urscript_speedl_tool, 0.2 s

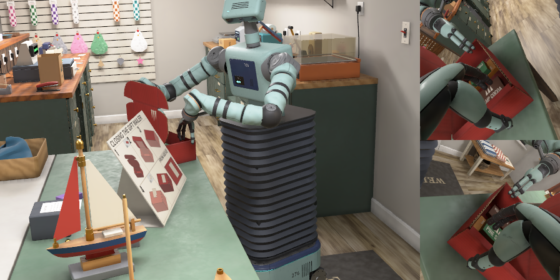R -243 571 2310, 1 100 0, 59 0 -81, 63, tips 13 1 105, 17 77 106, 3 77 106. L -116 572 2112, 1 100 0, 56 0 -83, 63, tips 13 -2 104, 18 -77 105, 4 -77 105. Base. Camera 664, -1 26 96, 100 4 0

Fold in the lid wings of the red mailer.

speedl(in_tool([-0.020, -0.042, -0.104, -0.22, 0.15, 0.43]), a=5) # right
rq_move(55) # right
set_thumb([0.000, 0.000, 0.000]) # right
set_index([0.000, 0.000, 0.000]) # right
set_middle([0.000, 0.000, 0.000]) # right
speedl(in_tool([-0.020, 0.042, -0.108, 0.21, 0.20, -0.41]), a=5) # left
rq_move(56) # left
set_thumb([0.000, 0.000, 0.000]) # left
set_index([0.000, 0.000, 0.000]) # left
set_middle([0.000, 0.000, 0.000]) # left
set_base([0.000, 0.000, 0.00])
